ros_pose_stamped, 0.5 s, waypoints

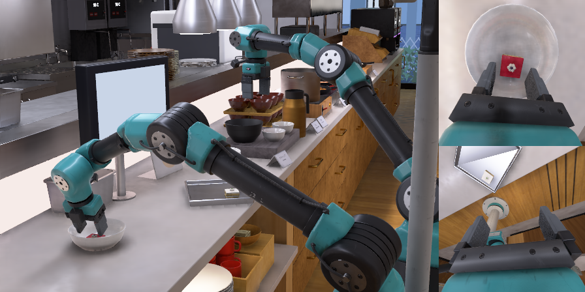R 698 -464 353, 0 0 -100, 0 -100 0, 94. L 798 220 62, 11 -40 -91, -97 -26 0, 56. Camera -441 1324 666, 57 -79 -23, -81 -58 -2
right_pose: {position: {x: 0.6980, y: -0.4635, z: 0.3534}, orientation: {x: 1.000, y: 0.000, z: 0.000, w: 0.000}}
right_gripper: {position: 0.0940}
left_pose: {position: {x: 0.7985, y: 0.2197, z: 0.0623}, orientation: {x: 0.775, y: -0.596, z: 0.166, w: 0.127}}
left_gripper: {position: 0.0564}

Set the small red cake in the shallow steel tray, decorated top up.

right_pose: {position: {x: 0.6980, y: -0.4634, z: 0.3534}, orientation: {x: 1.000, y: 0.000, z: 0.000, w: 0.000}}
left_pose: {position: {x: 0.8021, y: 0.2056, z: 0.0292}, orientation: {x: 0.775, y: -0.596, z: 0.166, w: 0.127}}
